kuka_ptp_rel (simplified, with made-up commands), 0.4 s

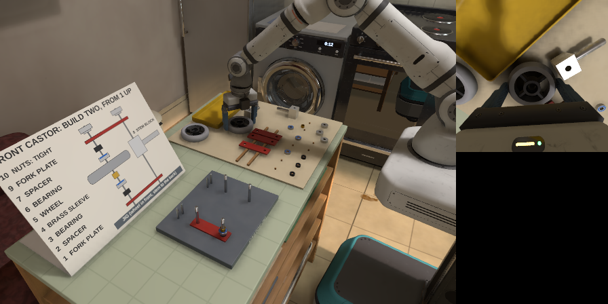R joints -11 50 85 0 46 41, 669 120 827, 0 0 -100, -49 -87 0, 99. Torso joints 480. Camera 87 975 1453, 48 -65 -59, -81 -59 -1

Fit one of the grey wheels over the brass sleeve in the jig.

PTP_REL {A1 0.07, A2 -1.37, A3 0.34, A4 0.07, A5 0.97, A6 -0.61}
GRIP(89.0)
